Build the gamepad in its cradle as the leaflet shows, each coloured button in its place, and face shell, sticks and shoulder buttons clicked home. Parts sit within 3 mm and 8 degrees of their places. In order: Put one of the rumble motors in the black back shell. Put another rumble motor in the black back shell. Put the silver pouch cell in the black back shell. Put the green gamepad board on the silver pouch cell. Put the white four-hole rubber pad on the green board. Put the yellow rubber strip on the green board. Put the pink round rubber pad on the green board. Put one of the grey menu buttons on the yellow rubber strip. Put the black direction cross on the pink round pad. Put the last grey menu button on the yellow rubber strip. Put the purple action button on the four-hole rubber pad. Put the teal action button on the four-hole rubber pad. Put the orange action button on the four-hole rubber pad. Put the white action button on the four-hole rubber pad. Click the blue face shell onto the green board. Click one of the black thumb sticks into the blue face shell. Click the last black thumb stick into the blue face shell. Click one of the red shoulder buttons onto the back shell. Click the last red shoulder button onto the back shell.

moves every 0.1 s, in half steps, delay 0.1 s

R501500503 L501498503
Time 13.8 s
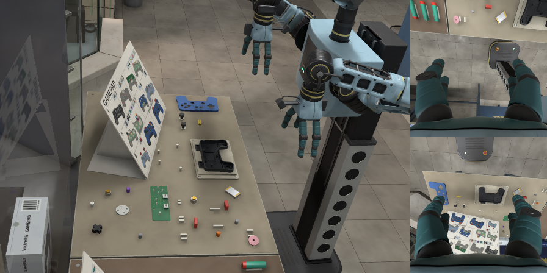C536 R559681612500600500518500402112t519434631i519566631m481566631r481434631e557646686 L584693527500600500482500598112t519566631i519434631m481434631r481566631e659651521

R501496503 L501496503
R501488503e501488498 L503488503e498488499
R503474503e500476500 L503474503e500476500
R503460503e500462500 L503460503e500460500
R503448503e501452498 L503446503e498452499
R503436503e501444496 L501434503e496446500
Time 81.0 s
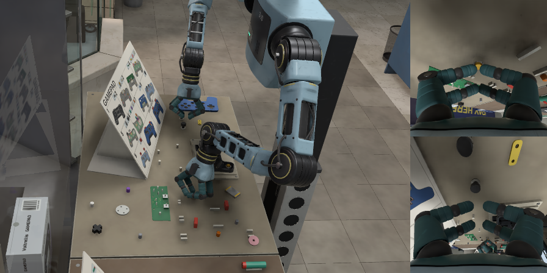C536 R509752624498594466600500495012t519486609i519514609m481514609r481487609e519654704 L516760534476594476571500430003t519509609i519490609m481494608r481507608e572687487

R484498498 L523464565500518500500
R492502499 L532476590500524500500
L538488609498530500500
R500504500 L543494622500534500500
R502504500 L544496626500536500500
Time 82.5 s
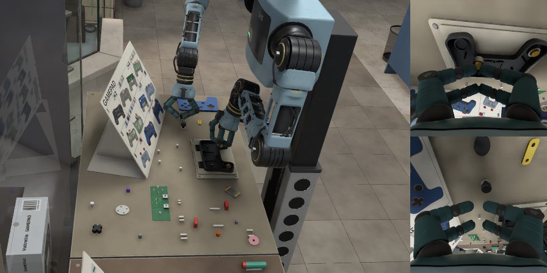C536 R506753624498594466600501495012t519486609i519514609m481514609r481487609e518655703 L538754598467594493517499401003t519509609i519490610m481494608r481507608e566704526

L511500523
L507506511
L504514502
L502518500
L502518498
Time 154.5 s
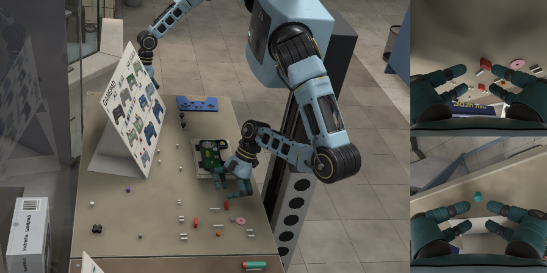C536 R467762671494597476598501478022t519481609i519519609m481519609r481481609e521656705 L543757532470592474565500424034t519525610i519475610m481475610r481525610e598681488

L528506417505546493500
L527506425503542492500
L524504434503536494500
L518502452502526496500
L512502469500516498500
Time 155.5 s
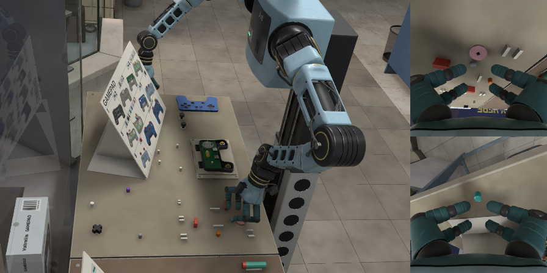C536 R467762671494597476597501478022t519481609i519519609m481519609r481481609e521656705 L549760514468594487535500406034t519525610i519475610m481475610r481525610e587655469

hold
hold
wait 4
L502506502500504500500
L504514502500508500500
L504522502500508500500
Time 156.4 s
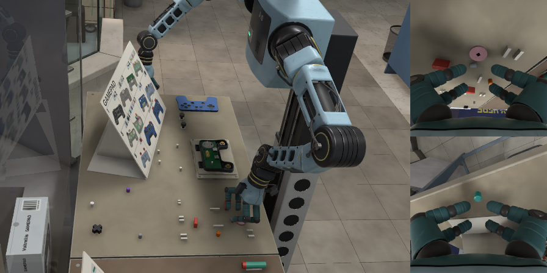C536 R467762671494597476597501478022t519481609i519519609m481519609r481481609e521656705 L549760514468594488535500406034t519525610i519475610m481475610r481525610e588657469

L504524504502508500500
L504522502
L502518502
L502514500
L502510500
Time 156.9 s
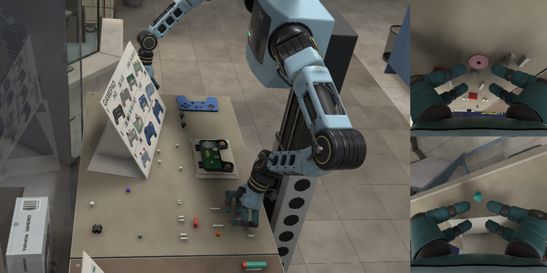C536 R467762671494597476597501478022t519481609i519519609m481519609r481481609e521656705 L549765515468594490531500405034t519525610i519475610m481475610r481525610e589660471

hold
hold
hold
Lt500495499i500505499m500505499r500495499
Lt500489499i500511499m500511499r500489499
Lt500489499m500511499r500489499
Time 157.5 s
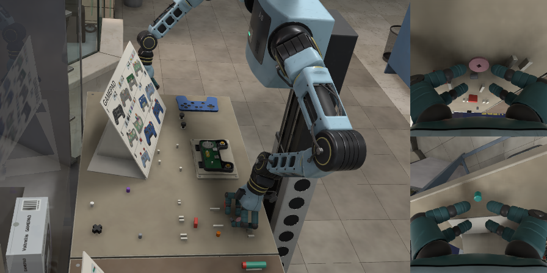C536 R467762671494597476597501478022t519481609i519519609m481519609r481481609e521656705 L550766515468594490530500405030t519523609i519477610m481477609r481523610e589660471

Lt500497499i500504498m500505498r500496498
Lt500497498i500505497m500505497r500495497
Lt500497497i500506496m500504497r500496497
Lt500496498i500507497m500504498r500495498
Li500506498m500502500r500498500
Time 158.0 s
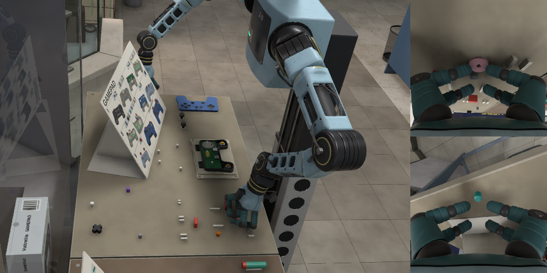C536 R466762671494597476597501478022t519481609i519519609m481519609r481481609e521656705 L549766515468594490531500405018t519517609i519483609m481486607r481514607e589660471

hold
hold
L502498498
L502496498
L502492500
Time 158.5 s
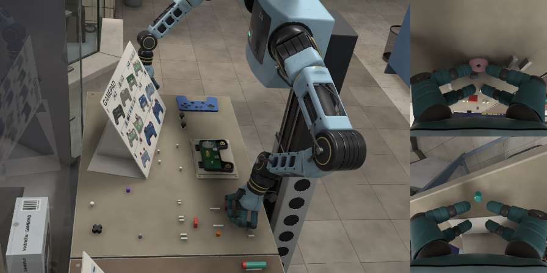C536 R466762671494597476597501478022t519481609i519519609m481519609r481481609e521656705 L550766515468594490530500405018t519517609i519483610m481488607r481512607e589660471

L500482504498498500500
L497470512500496500500
L491464529500488500500
L484464553500480500500
L475472578500470500500
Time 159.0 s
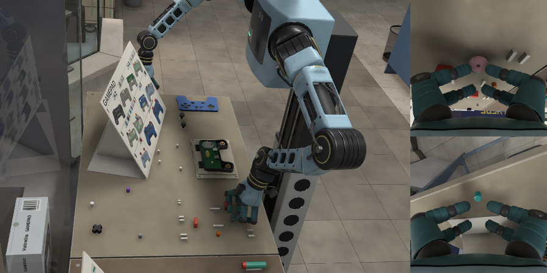C536 R467762671494597476597501478022t519481609i519519609m481519609r481481609e521656705 L549762517468594489533500406018t519517609i519482610m481488607r481512607e589659470

L469480599500462500500
L465486617500456500500
L461488626500452500500
L459488630500450500500t500497499i500507496
L459488630500450502500
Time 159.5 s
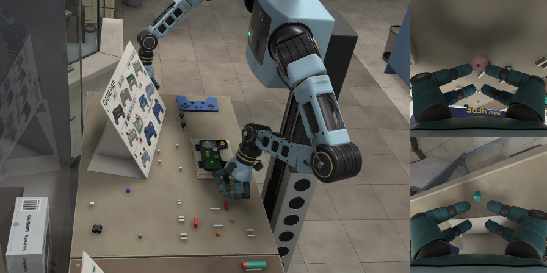C536 R467762671494597476597501478022t519481609i519519609m481519609r481481609e521656705 L542758536472594481557500418017t519516608i519483610m481488607r481512607e596680486

L459488628500452502500e480598657
L461490626500454500500e468578653
L465490613502458500500
L473490594502466500500t500496498m500501500r500499500
L482494566502476502500t500495498i500507495m500502499r500498499
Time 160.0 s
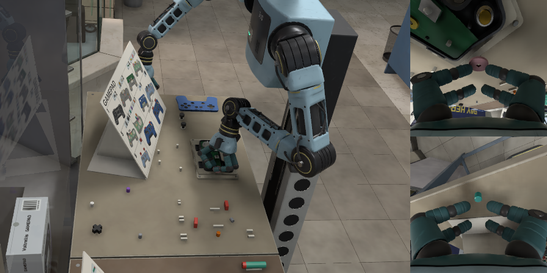C536 R466762672494597476597501478022t519481609i519519609m481519609r481481609e521656705 L534756562481594472581499442017t519517609i519484610m481488607r481512607e593700518

R502498496 L492498537502486500500t500496498i500506496m500501500r500499500
L496502516
L502506504m500499500r500501500
L502508500
L502508498
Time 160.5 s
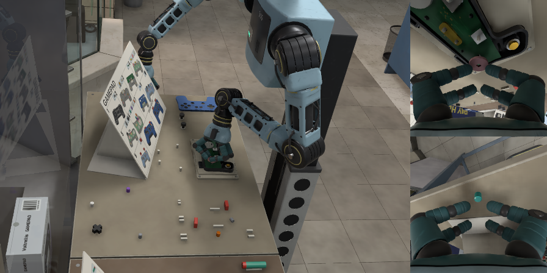C536 R466762671494597476597501478022t519481609i519519609m481519609r481481609e521656705 L531756571484594470587499451017t519517610i519484610m481489606r481511606e590702528

L502506498
L502504498
hold
hold
hold
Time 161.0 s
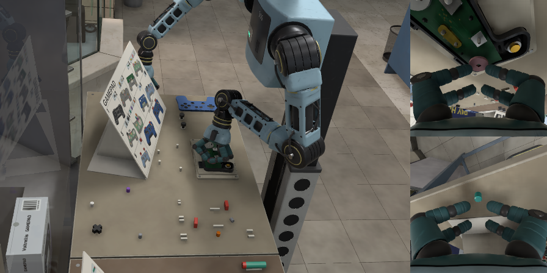C536 R466762671494597476597501478022t519481609i519519609m481519609r481481609e521656705 L531757571484594470587500451017t519517610i519483610m481488606r481512606e590702528

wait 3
L502502500500506502500
L502504500500512502500
L502506500500512500500
L502506498500508500500
hold
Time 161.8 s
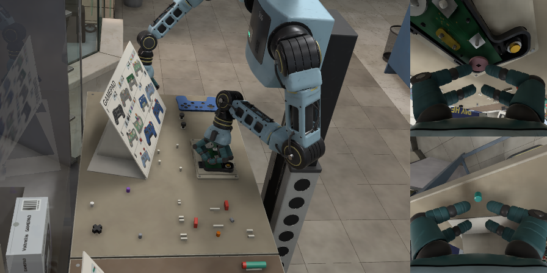C536 R466762671494597476597501478022t519481609i519519609m481519609r481481609e521656705 L531758571482594471584500446018t519517609i519483610m481488606r481512606e589702527

Li500507495m500501500r500499500
Li500508494r500498499
Lt500495497i500509494m500502499
Lt500494496i500510493m500503498r500497498
Lt500493496i500511493m500503498r500497498
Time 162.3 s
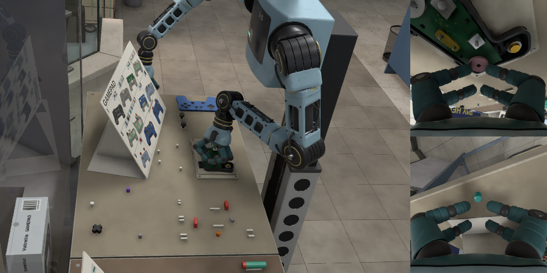C536 R466762671494597476597501478022t519481609i519519609m481519609r481481609e521656705 L531758571482594471584500446018t519517609i519483609m481490606r481510606e589702527

Li500512492m500503498r500497498
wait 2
L502500498
L502496498
L502494498
L502492498t500494497i500509495m500498502r500502502
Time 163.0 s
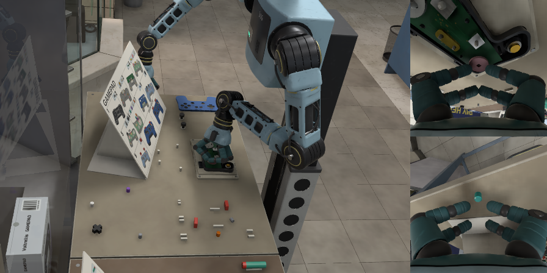C536 R466762671494597476597501478022t519481609i519519609m481519609r481481609e521656705 L531758571482594471584500446018t519517609i519483609m481493604r481507604e589702527

Lt500496498i500506496m500496503r500504503
hold
hold
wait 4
L502500498500510500500
L500502500500518500500
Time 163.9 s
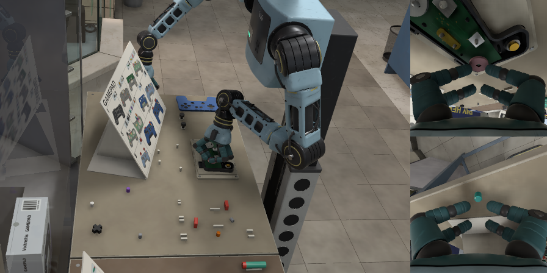C536 R466762671494597476597501478022t519481609i519519609m481519609r481481609e521656705 L531757571481594471584500445018t519517609i519483609m481489607r481511607e589702527

L500504500
L500506500500510500500
L502506498
L502506498
hold
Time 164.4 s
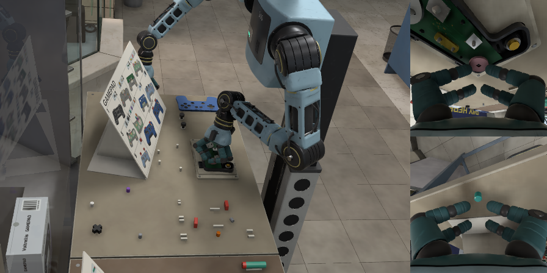C536 R466762671494597476597501478022t519481609i519519609m481519609r481481609e521656705 L531758571479594473579500439018t519517609i519483609m481489607r481511607e589702525

hold
Lt500495497i500508496m500501499r500499499
Lt500494497m500502499r500498499
Li500510495m500503498r500497498
Lt500493496i500511494m500503498r500497498
Lt500492495m500503497r500497497
Lm500502498r500498498
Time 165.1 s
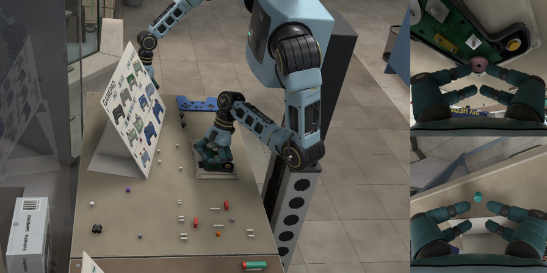C536 R466762671494597476597501478022t519481609i519519609m481519609r481481609e521656705 L531758571479594473579500439018t519517610i519483609m481492605r481509605e589702525

Lr500499499
Lm500501500
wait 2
L500504498
L500506498
L502508498
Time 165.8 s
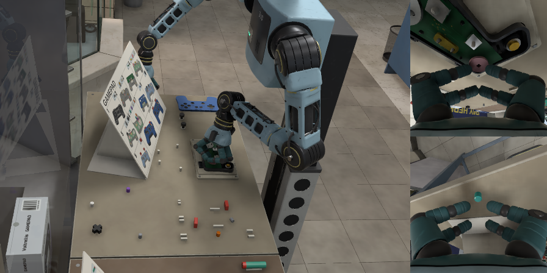C536 R466762671494597476597501478022t519481609i519519609m481519609r481481609e521656705 L531758571479594473579500439018t519517609i519483609m481493604r481508604e589702525

L502510496
hold
hold
hold
hold
hold
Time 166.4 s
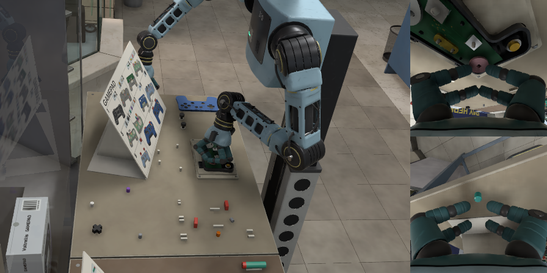C536 R467762671494597476597501478022t519481609i519519609m481519609r481481609e521656705 L531758571479594473579500439018t519517609i519483608m481493604r481508604e589702525

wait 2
L500504496
L500500496
L500496496
L500494498
L500494498t500493496i500510495m500499501r500501501
Lt500495497i500507496m500496502r500503502
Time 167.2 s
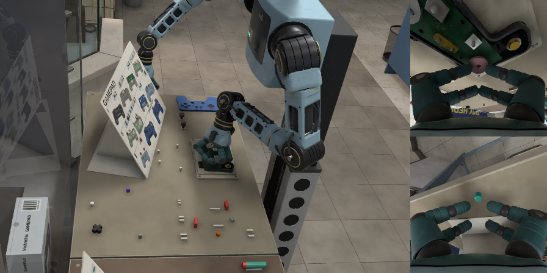C536 R466762671494597476597501478022t519481609i519519609m481519609r481481609e521656705 L531758571479594473579500439018t519516609i519483609m481493604r481508604e589702525

L502496498t500496498i500507497m500495503r500504503
hold
Li500507496m500498501
hold
hold
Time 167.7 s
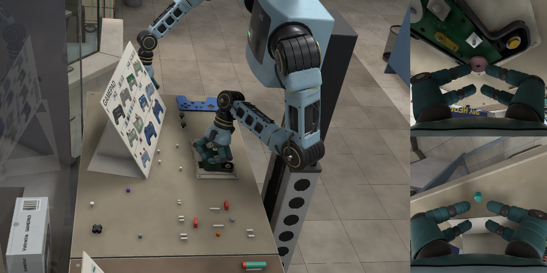C536 R466762671494597476597501478022t519481609i519519609m481519609r481481609e521656705 L531757571479594473579500439018t519516609i519482610m481488607r481511607e589702525

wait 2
L502502498506502497500
L502502498511504495500
L502502498511504495500
L502502498
L502504498504502498500
L502504498
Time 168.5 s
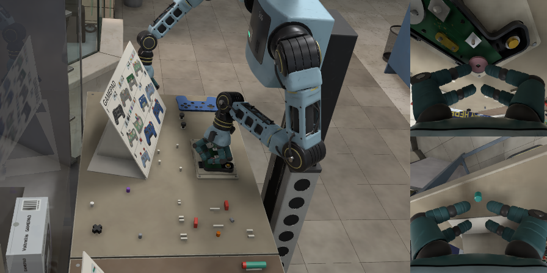C536 R466762671494597476597501478022t519481609i519519609m481519609r481481609e521656705 L531758571481596478578501437018t519516609i519482610m481488607r481511607e589702523

L502504498
L502504498
L502504498
L502504498
hold
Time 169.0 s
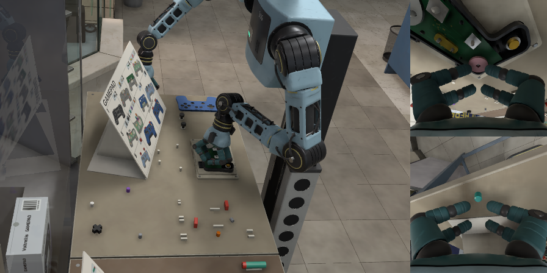C536 R466762671494597476597501478022t519481609i519519609m481519609r481481609e521656705 L531758571481596479577501437018t519516609i519482610m481488607r481511607e589702523

hold
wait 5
L502502498
L502506498
L502510498
L502510498t500498499i500506496
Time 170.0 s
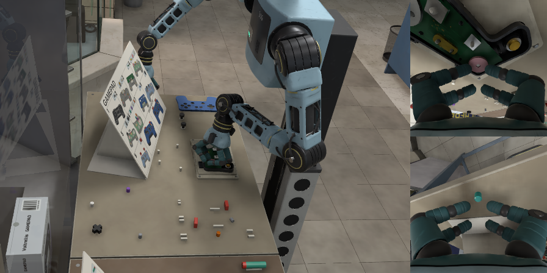C536 R466762671494597476597501478022t519481609i519519609m481519609r481481609e521656705 L531759571481596479577501437018t519516609i519482610m481488607r481511607e589702523

Lt500499500i500502499
Lt500501500i500499500m500499500r500501500
Lt500503500i500496500m500497500r500503500
Lt500506500i500494500m500494500r500506500
Lm500492501r500508501
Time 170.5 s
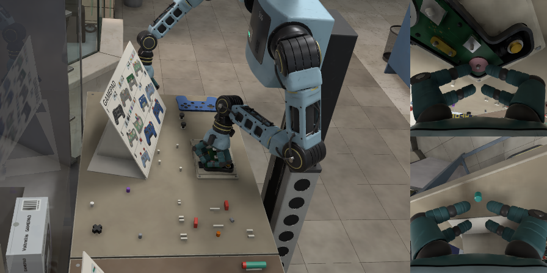C536 R466762671494597476597501478022t519481609i519519609m481519609r481481609e521656705 L531760571481596479578501437021t519518609i519481610m481487607r481513607e589702523

Lt500503500i500498500m500493502r500507502
Li500500499m500495502r500505502
hold
L502496498r500502501
L502492498
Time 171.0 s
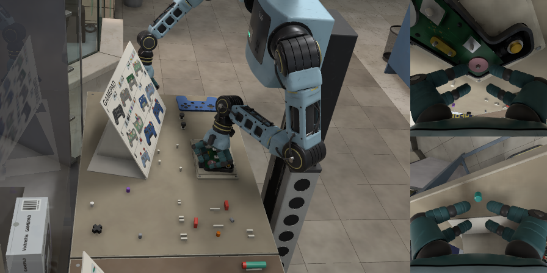C536 R466762671494597476597501478022t519481609i519519609m481519609r481481609e521656705 L531760571481596479577501437028t519522610i519478609m481479609r481521609e589702523

L502486498m500499500
L502482498
L502486498500498500500
L503492494500496498500
L506496485502490498500
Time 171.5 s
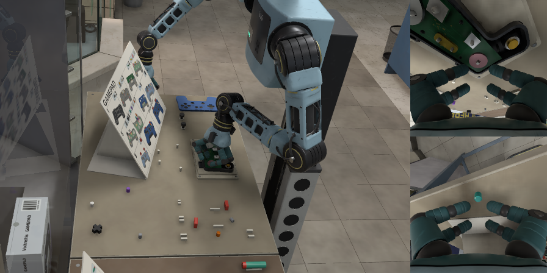C536 R466762671494597476597501478022t519481609i519519609m481519609r481481609e521656705 L531758571482596479578501437028t519522610i519478609m481478609r481522609e589702523

L509498473504484496500
L515500457507474495500
L518502444509466495500t500496500i500504500m500504500r500497500
L521502436511458493500t500497499i500503499m500503499r500497499
L522504430513454493500t500497499i500503500m500503500r500497500
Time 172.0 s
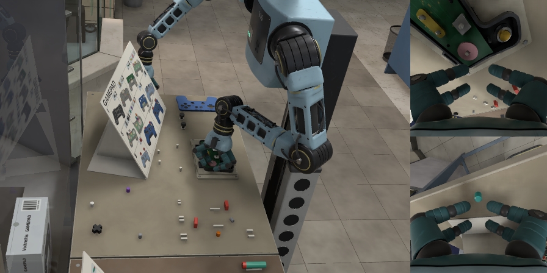C536 R466762671494597476597501478022t519481609i519519609m481519609r481481609e521656705 L534758563489598481588501453023t519520609i519480609m481480609r481520609e595699519

L522504428513454495500t500497498i500504498m500503498r500496498
L524504426513454495500t500499500i500501500m500500501r500500501
L524502426512454497500t500498499i500504498m500503498r500496498
L524502426514454498500t500500501i500499501m500500501r500501501
L523504424514454498500
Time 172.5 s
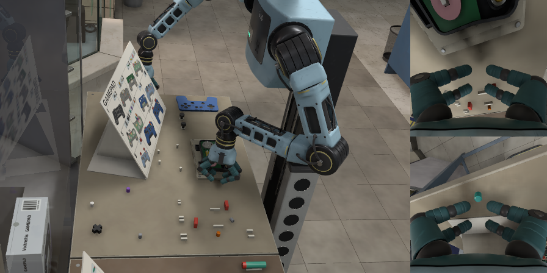C536 R466762671494597476597501478022t519481609i519519609m481519609r481481609e521656705 L538759548498599489599501485018t519517608i519483608m481483608r481517608e604693513

L523504424514454500500t500501501
L521504424514454500500
L523504424514452502500
L521504424514454502500
L521502424512454503500
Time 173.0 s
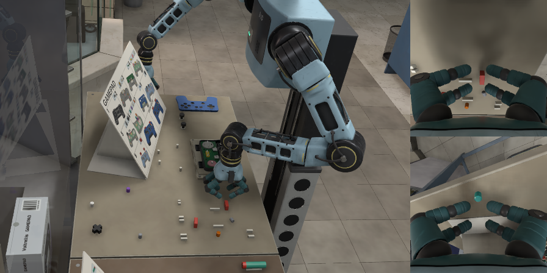C536 R466762671494597476597500478022t519481609i519519609m481519609r481481609e521656705 L543760533500600500598500518020t519518609i519482609m481482609r481518609e613685509

L518502432510460503500
L517502442510466503500e527468491
L513502457506476503500
L509500473504484502500
L506502487
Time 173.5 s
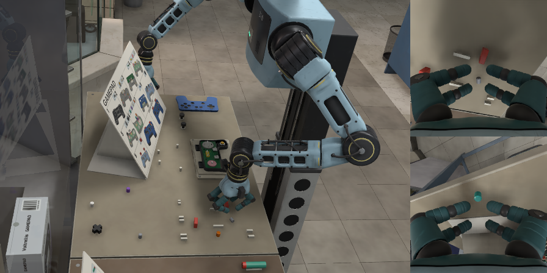C536 R467762671494597476597501478022t519481609i519519609m481519609r481481609e521656705 L545760522497600506592500540020t519518609i519482609m481482609r481518609e618679507

L505504494
L502506498
L502506498
hold
hold
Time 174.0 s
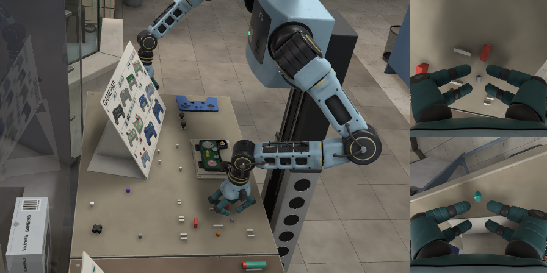C536 R466762671494597476597501478022t519481609i519519609m481519609r481481609e521656705 L545761521497600506591500541020t519518609i519482609m481482609r481518609e618679507

hold
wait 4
L502500498504500502500
L502500500509502505500
L502502500517504508500
L504504500525506511500
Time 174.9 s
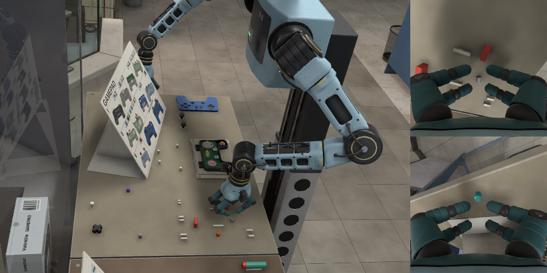C536 R466762671494597476597501478022t519481609i519519609m481519609r481481609e521656705 L546761522495599510591500541020t519518609i519482609m481482609r481518609e619678507

L504506500533506514500
L504506498537508514500
L502506498537506514500
L502504496535506514500
L502504498527504513500
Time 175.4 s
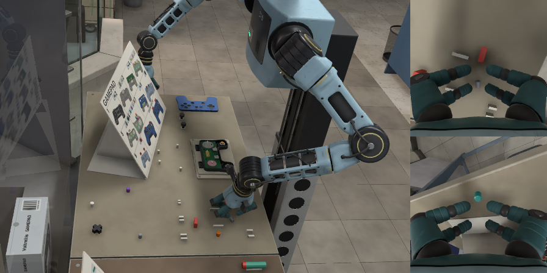C536 R467762671494597476597501478022t519481609i519519609m481519609r481481609e521656705 L546762522488594532593499536020t519518609i519482609m481482609r481518609e620674502

L502504498519504510500
L502508498511502505500
L502514498
L502516498
L502514500
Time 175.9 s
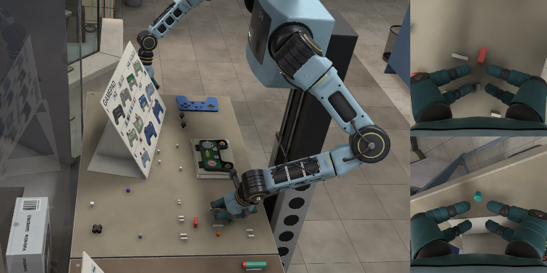C536 R467762671494597476597501478022t519481609i519519609m481519609r481481609e521656705 L546764522484589542594500535020t519518609i519482609m481482609r481518609e619673500

L502510500
L502506500
hold
hold
Lt500495500i500505500m500505500r500495500
hold
